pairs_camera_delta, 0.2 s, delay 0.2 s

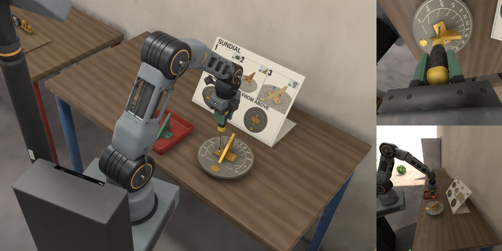R 121 -29 1414, -2 74 68, 73 -45 51, 29. Base. Camera 1982, 3 -74 -67

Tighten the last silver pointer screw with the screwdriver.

position x=-3 y=+3 z=+0 rotation rx=-1.9 ry=+41.4 rz=+38.1 grip=-29 | base forward=+0 left=+0 turn_left=+0.0
